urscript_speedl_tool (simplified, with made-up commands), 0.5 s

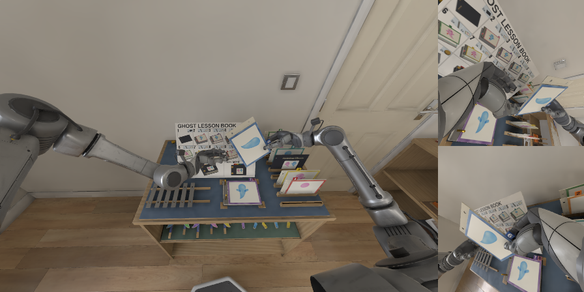R 200 420 468, -88 38 -29, -18 29 94, 0, tips 17 43 134, 24 59 136, 7 58 135, -11 56 130. L 17 442 430, 99 6 15, 16 -38 -91, 37, tips 14 -24 134, 26 -77 135, 7 -77 135, -11 -43 71. Base. Head -12 41. Camera 1474, 0 67 75, 100 0 0

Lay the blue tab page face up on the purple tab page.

right: speedl(in_tool([0.003, 0.005, 0.007, 0.01, 0.03, 0.00]), a=5)
right: rq_move(255)
right: set_thumb([0.000, -0.002, 0.000])
right: set_index([0.000, 0.000, 0.000])
right: set_middle([0.000, 0.000, 0.000])
right: set_ring([0.000, 0.000, 0.000])
left: speedl(in_tool([0.000, 0.001, 0.027, -0.01, -0.02, 0.00]), a=5)
left: rq_move(165)
left: set_thumb([0.000, 0.000, 0.000])
left: set_index([0.000, 0.000, 0.000])
left: set_middle([0.000, 0.000, 0.000])
left: set_ring([0.000, 0.000, 0.000])
set_base([0.000, 0.000, 0.000])
set_head([0.00, 0.00])
